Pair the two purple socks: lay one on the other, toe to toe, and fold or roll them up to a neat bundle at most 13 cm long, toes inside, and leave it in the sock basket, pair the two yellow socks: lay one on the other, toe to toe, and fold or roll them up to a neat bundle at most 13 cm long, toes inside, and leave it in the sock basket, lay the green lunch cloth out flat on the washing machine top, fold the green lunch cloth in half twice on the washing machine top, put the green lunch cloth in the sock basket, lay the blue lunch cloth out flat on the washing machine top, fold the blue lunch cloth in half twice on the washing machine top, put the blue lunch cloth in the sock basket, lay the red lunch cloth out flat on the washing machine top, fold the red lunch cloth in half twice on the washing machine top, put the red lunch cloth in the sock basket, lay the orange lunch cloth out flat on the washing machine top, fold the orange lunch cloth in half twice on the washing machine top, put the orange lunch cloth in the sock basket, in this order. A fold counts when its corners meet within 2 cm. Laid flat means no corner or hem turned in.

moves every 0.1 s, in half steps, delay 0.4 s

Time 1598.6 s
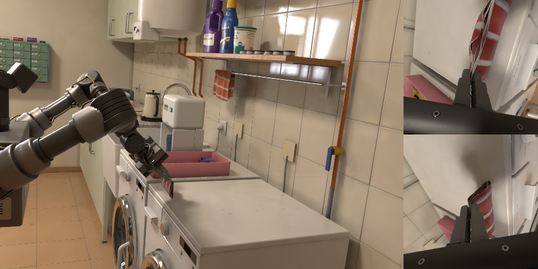C511 R479608604558569544434571476004e443536517 L469608634571570508434571476004e387533673

R500454498500500502500e500456498 L500454500e498456502
R500460500e502458500 L500460500e500458502
R500458500e500456500 L500458500e500456502
R498458500e502458502 L500458500e500456500
R498456500e500456500 L498456500e500456502
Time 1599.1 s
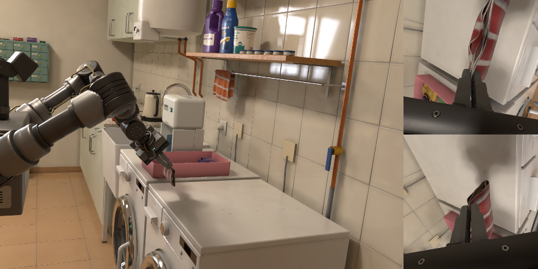C511 R479597604558569544434571476004e443526517 L469597634571570508434571476004e386523673

R500458500e500456500 L500458500e500456502
R500466500e504460502 L500466500e504460502
R500482500e504476502 L500482500e504474500
hold
hold
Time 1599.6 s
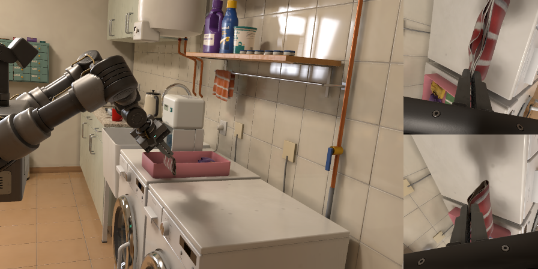C511 R479585604557569544433571476004e443513517 L469585634571570508434571476004e386510673

hold
hold
hold
hold
hold
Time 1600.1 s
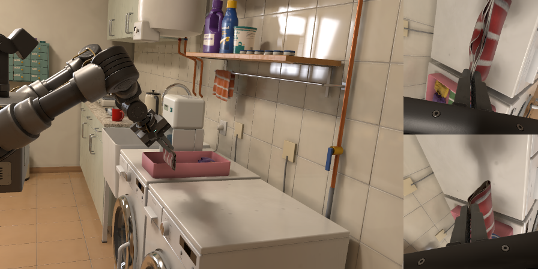C511 R479582604557569544433570476004e443510517 L469582634571570508434571476004e387507673

hold
hold
hold
B506500507
B518500521
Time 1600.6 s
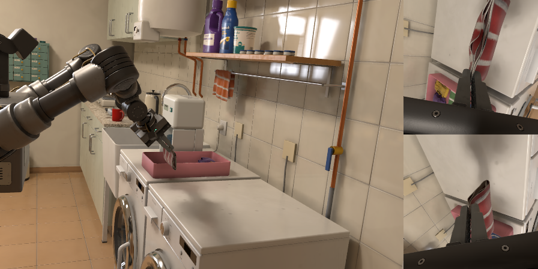C511 R479582604557569544433571476004e443510517 L469582634571570508434571476004e387507673

L502502504 B533501538
B545502553
R506508512 B554503563
L502504508 B560504568
B562504570
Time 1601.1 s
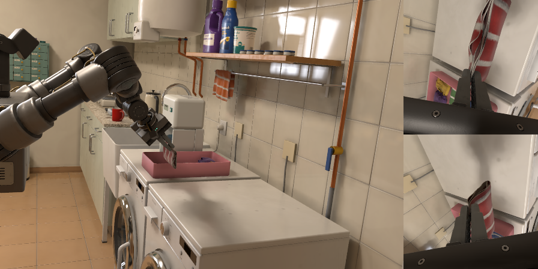C511 R481581611556569546435571474004e453510527 L470580640571569511435571473004e387507679

B560504568
B554503561
B545502552
R498496496500498498500 B533502538
B519501522
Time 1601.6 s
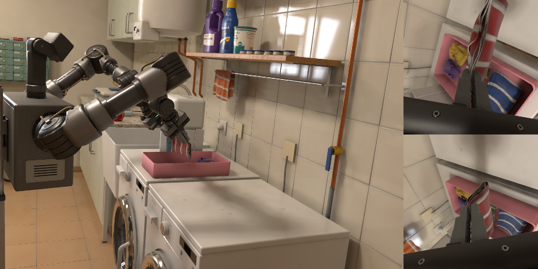C511 R493582662543569558442570458004e486510573 L476582687566570527443571458004e385507705

L496492492
R498494488 L500494490
hold
hold
hold
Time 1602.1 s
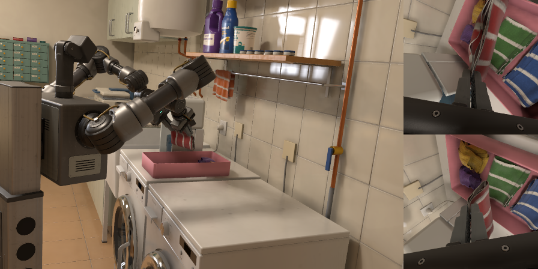C511 R495582693534569563450570450004e498510598 L474582716562570536450571450004e382507717

hold
hold
hold
hold
L500500500
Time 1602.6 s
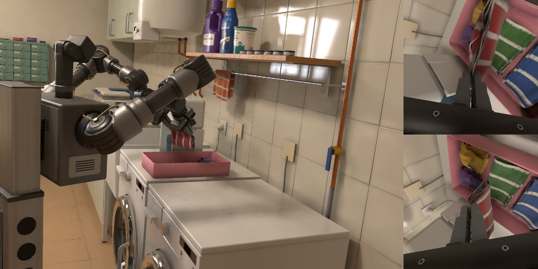C511 R495582691534569563450571450004e498510597 L474582714562570537450571451004e383507716

hold
hold
R502500500500502500500 L502500502
R504502500 L506504504500502500500
R508506502500506498500 L514508508500506498500
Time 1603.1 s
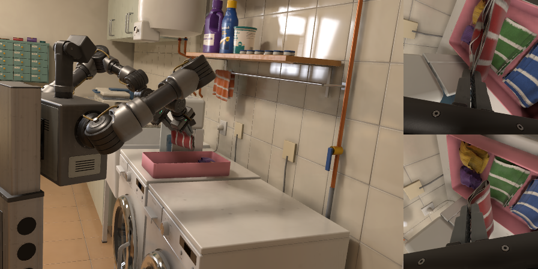C511 R495582691534569564450571450004e498510597 L474582714562570537450571451004e383507716

R512510504502508498500 L518510510500510498500
R514512506502512498500 L522512514502512498500
R516514506502512498500 L526512516502512498500
R516516506502514496500 L530516516502512496500
R520518506502514496500 L532518516502514496500
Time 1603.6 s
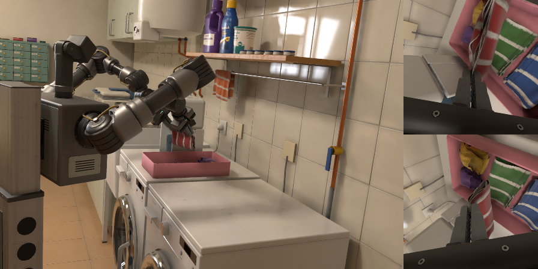C511 R496582691537569563449571452004e498510599 L476582715563569535449571452004e383509718

R520518508502514498500 L530520516502514496500
R518518506502514498500 L528518516502514498500
R516518504500514498500 L526518514500512498500
R514518504500512498500 L524516512500512498500
R512518504500510498500 L520518510502510496500
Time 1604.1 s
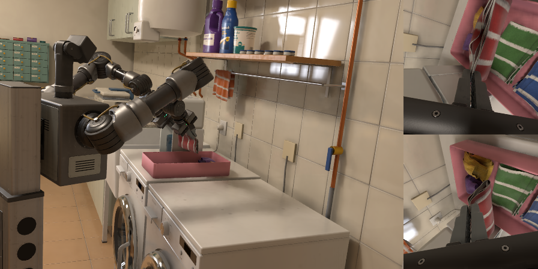C511 R501586693545567559445573459004e496513605 L483586719568567529445573460004e384516723

R510520504502508498500 L520520510502508496500
R510524504502508498500 L518524508502508498500
R512526504502510498500 L518524508500510498500
R512528504500510496500e490514526 L518528508500510498500
R510528504500508498500e490514524 L518528510500508498500
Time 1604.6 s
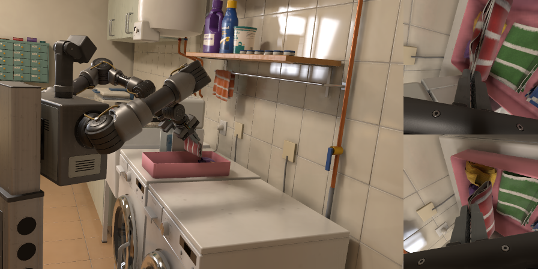C511 R504591695552565555443574466004e494516610 L489591722572566522443575466004e385523726

R508528504500508498500 L516528508502508498500
R508526502502508498500 L516526506502506498500
R508522502502506498500 L514522504502506498500
R506520502502504498500 L510518504500506498500
R504514502500504500500 L506514504
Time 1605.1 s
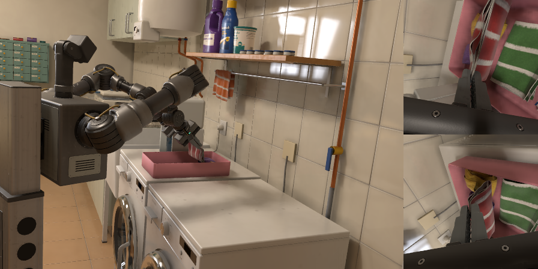C511 R507598696557564551442576471004e492520616 L494598724574565517441575471004e387530729

R502508500 L504508504500502498500
R500502500500502500500 L502504500
hold
hold
hold
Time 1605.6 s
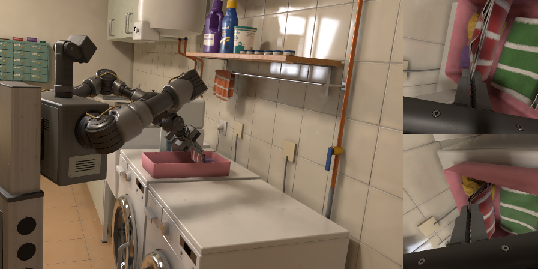C511 R509603696560563549441576474004e492524619 L497603725576564514441576473004e388535730

hold
R500504500 L500502500
R498506500 L500506500500502502500
R498512500500502502500 L498512500
R498514500498502504500 L498514500500502504500
R496518500498502504500 L498518502
R496518500498502504500 L498518502498502504500
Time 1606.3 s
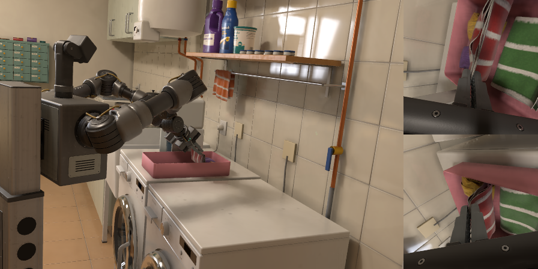C511 R509604696561563549441577474004e492524620 L497604725576563514441577474004e388535730

R494518498498502504500 L496518500498502504500
R494516498498500506500 L496516500498500506500
R492514498498500506500 L494514500498500506500
R492512498498500506500 L492510498498500506500
R488510496498500506500 L486510496498500506500
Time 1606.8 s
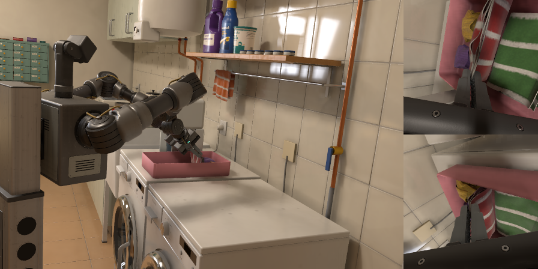C511 R508608696559565547438574474004e492527621 L497608726574566512438574474004e389537730

R484508494498500508500 L482510496498500508500
R480508492496500508500e496494500 L480508494496500508500
R480508492496500508500 L482508492496500510500
R480510494496500510500 L480508494496500510500e500488496
R482510494496500510500 L482510494496500510500e500488496
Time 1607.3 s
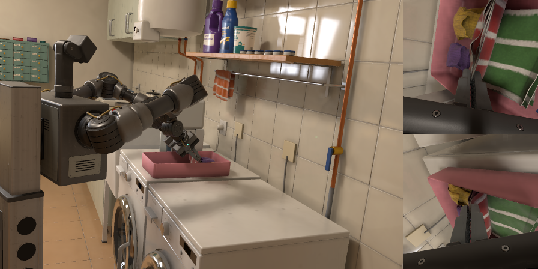C511 R506611696556569546435571473004e493528621 L494611725571570511435571473004e389537730

R484512492496500510500 L482510492496500510500
R484512492496500512500 L482514492496500512500
R482514494494500512500 L482514494496500512500
R482514494494500512500 L484514494496500512500
R482516494494500512500 L482516494494500512500
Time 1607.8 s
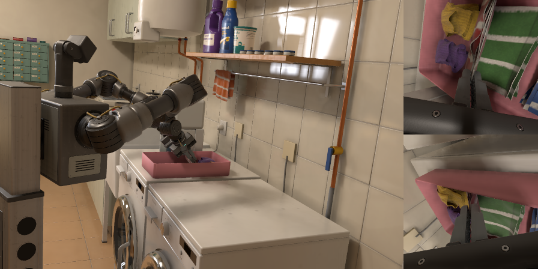C511 R501614694550575544430565471004e493528621 L490614724565575508429564470004e389535729

R484516494496500512500 L484516494494500512500
R486516494496500512500 L484516496494500512500
R486514496494500512500 L486514496496500512500
R488514496494500512500 L488514496496500512500
R488514496496500512500 L490514496496500512500
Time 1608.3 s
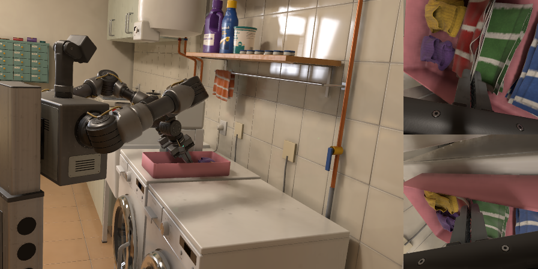C511 R496617693542581540423556468004e495530620 L485617722557582505423556468004e389535729

R490514494496500510500 L490516496496500510500
R492516494496500510500 L492516496496500510500
R492514496496500510500 L490514496496500510500
R492512498496500510500 L492512498496500508500
R494510498 L494510498498500506500
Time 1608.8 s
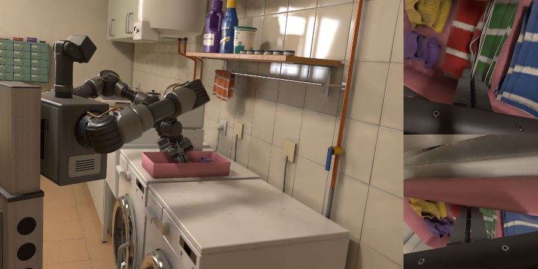C511 R493621692535586537419547466004e496532620 L482621721550587502419547466004e391535728

R496506498498500504500 L496506498498500504500
hold
R498500500 L500500500500500502500
L500500500
hold
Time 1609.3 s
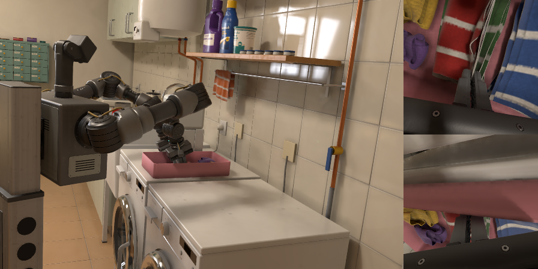C511 R491624691528590534415540465004e498535619 L480624720543590499415540465004e393536727

hold
R500500500500500500510
R500498500500500502505 L500498500498500502510
L500498502498500502505
R500498500498500502503 L500498502498500502507
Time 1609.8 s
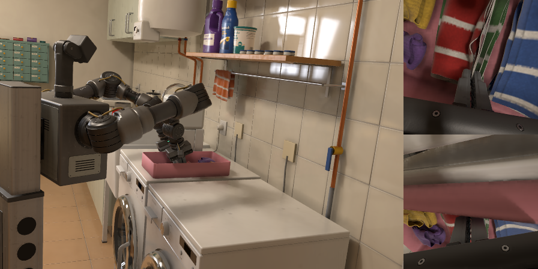C511 R491625691527590534415539465004e498535619 L480625720542591499415539465004e394536726

R500498500498500502500 L498498500500500502500
R498496500500500502507 L498498498500500502507
R496496498500500502500 L496496498500500502500
R496498498500500502504 L496496498500500502503
R494498498 L494496498
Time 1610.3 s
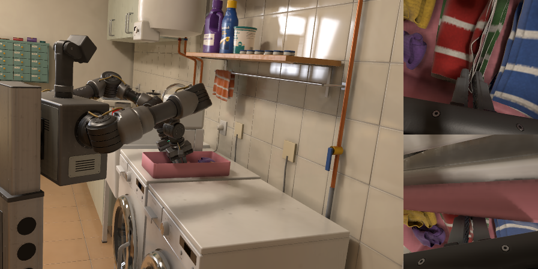C511 R491624691526591533415538464011e498535619 L480624720541591498414537464011e394536726

R494498498498500500503 L494498498498500500504
R494498498 L494498498
R494498498500500502504 L494498496500500502503
R492496496 L494498496
R494496496 L496496496
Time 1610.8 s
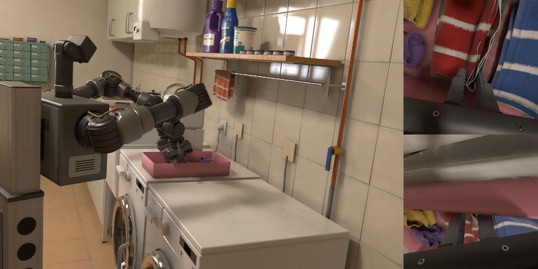C511 R490624691525591533414536464022e498534619 L479624720540592498414536464023e393535726

R496494498500500498500 L496494498
R496492500 L494492500500500498500
R494490500500500498500 L494492500
R494488498502500498503e492486500 L496488498500500496503
R494484496502500496500 L496484496502500496500
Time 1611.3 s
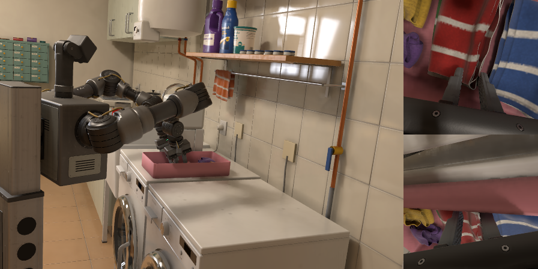C511 R489623690524591533414536464026e498534619 L478623719539592498414536464026e393535726

R494480496502500494500 L492478496502500496500
R490474494502500494500 L488472494502500494500
R488468494502500494500 L488468494502500492500
R486462494504500492500 L486464494504500492500
R486460492504500492500 L486460492504500492500
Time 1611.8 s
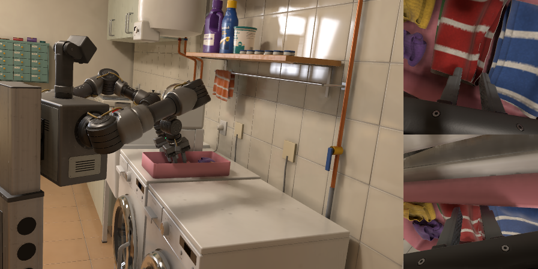C511 R487619690527590534415539465029e496530619 L476619719542591499415539465029e390532727

R486460492504500492500 L486460490504500492500
R486462492502500492500 L486462492504500492500
R486466494502500492500 L486466494502500494500e478474500
R490472494502500494500 L488470496502500496500
R492478494502500496500 L492478496502500496500
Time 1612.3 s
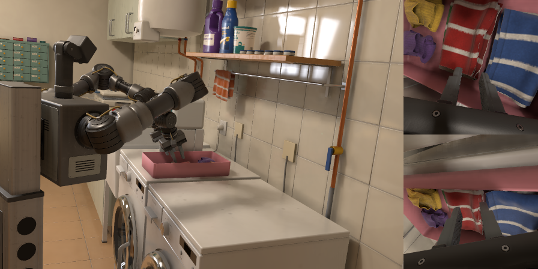C511 R484610688533587537418545466029e493523618 L473610717548588501418546466029e383527729

R496486496 L496486496
hold
R500498500
hold
L500500498
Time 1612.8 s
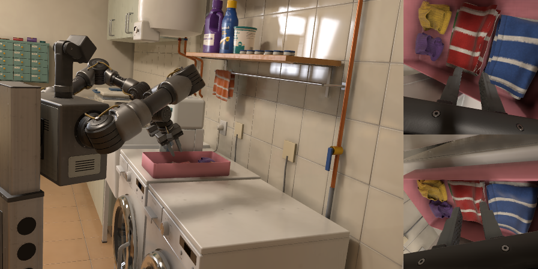C511 R482604686537585538420550467029e490518618 L470604716552585503420550467029e378522729

hold
R500502500500500500495
R502504502498500502500
R508510504494502506493
R512516508492502512500
R516522508490502516496e514516496
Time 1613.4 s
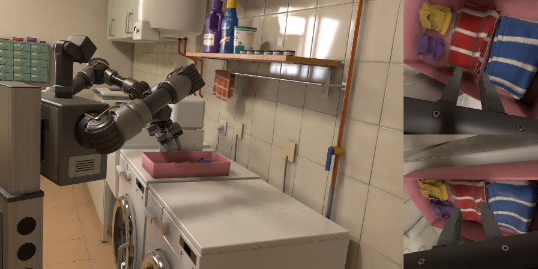C511 R482603686537585538420550467029e490518617 L470603716552585503420550467029e378522729

R518524510488500520500
R520526510488502520496
R520528510488502520500
R518532510488502520497
R516530510488500518500
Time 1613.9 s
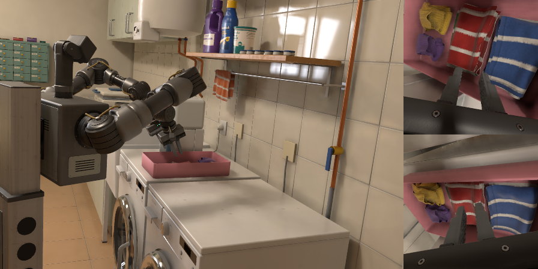C511 R484607688530590532416540465016e492522617 L470604716552585503420550467029e378522729

R512528508490500514500
R508524506494500510500
R506522502
R504520500498502502500
R500518498500502500503
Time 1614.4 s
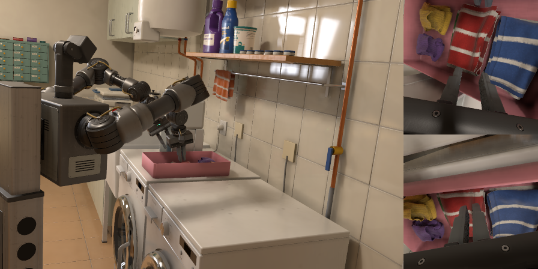C511 R488614690515596523410523463007e495528619 L470603716552585503420550467029e378522729

R498518500500500500503
R500516500500500500497
R500516500
R500514500
R500514500
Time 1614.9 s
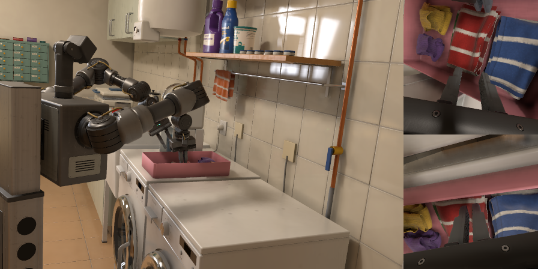C511 R490620691511598520409517463010e496533621 L470603716552585503420550467029e378522729

R500512500
R498512500
R498510500
R496510498
R496508498
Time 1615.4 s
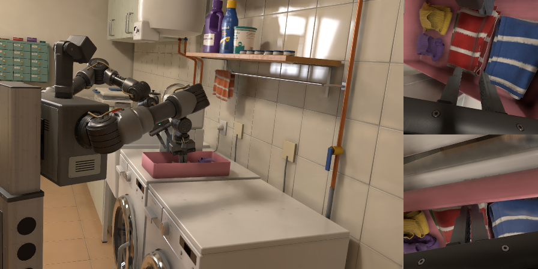C511 R490624691510598519409517463004e496536621 L470603716552585503420550467029e378522729

R496506498
R498504500
hold
R500498500
R500492498
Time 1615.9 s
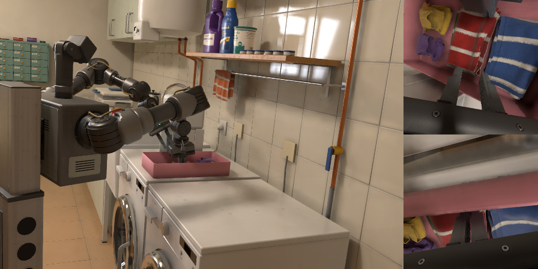C511 R489626691510598519409517463004e496537622 L470603716552585503420550467029e378522729

R500486498
R500480498
R498476500e494478496
R498472500
R498468500502500498505
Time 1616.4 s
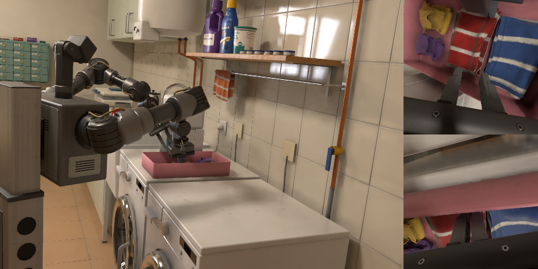C511 R489626691510598519409517463004e496537621 L470603716552585503420550467029e378522729

R496466498502500496500
R492460496506498492510
R486454494508498490500
R484450494510498486505
R482448494512498484500
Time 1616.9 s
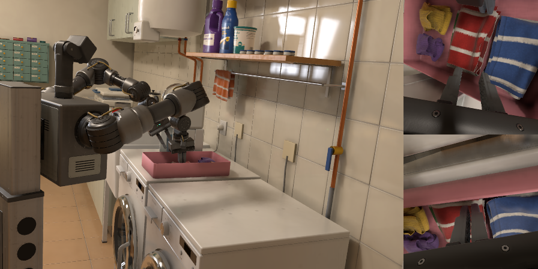C511 R489619691511597520409518463004e495531620 L470603716552585503420550467029e378522729

R482450494512498484505
R482456494512500486500
R484464494510500488506e484466492
R490474496506498490500
R494484498504498494500
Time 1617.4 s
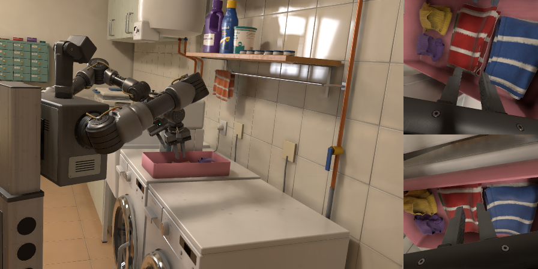C511 R485607689521593528412531463024e493522616 L470603716552585503420550467029e378522729

hold
hold
hold
hold
R500498498 L498496500
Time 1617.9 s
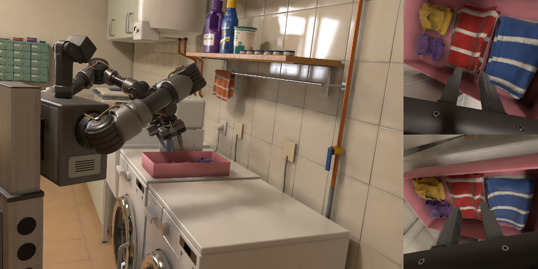C511 R482600688529589534416541465030e491517615 L470603716552585503420550467029e378522729

R502494496498498496500 L496494500500498498500
R504490494498494494500 L492490500498494496500
R502488494498490492500 L488486498498490494500
R504484492498486488500 L486480500498486494500
R506478488496484486500 L484476498498484494500
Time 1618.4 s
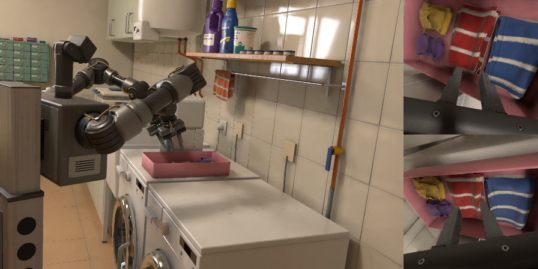C511 R482600688529589535416541465030e491517615 L470603716552585503420550467029e378522729

R508474486494482484500 L480474498496482492500
R508472486494480482500 L478470498496480490500
R508470486496476478500 L476466498496478490500
R510468484496474478500 L474464498494476490500
R512466480494474476500 L474462498494476488500
